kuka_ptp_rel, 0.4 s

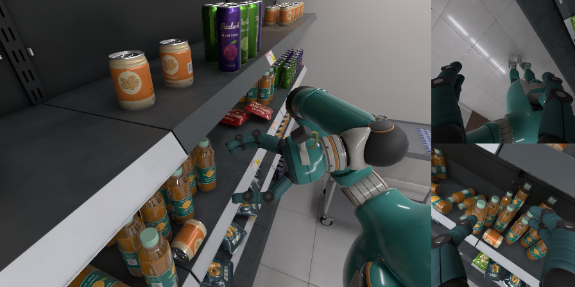R joints 150 65 -88 111 -110 104 -27, 448 -190 299, 87 -41 -26, -29 -87 40, 85, tips 0 -52 145, 12 50 147, -12 50 147. L joints 129 73 -78 89 -55 115 -38, 381 241 145, 0 0 -100, 0 -100 0, 126, tips 0 75 145, 12 -74 147, -12 -74 147. Torso joints 487. Camera 588 118 578, -26 -80 -54, -94 34 -5

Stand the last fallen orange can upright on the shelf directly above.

R: PTP_REL {A1 -5.14, A2 3.92, A3 0.86, A4 0.96, A5 6.79, A6 -4.98, A7 -11.61}
R: GRIP(85.4)
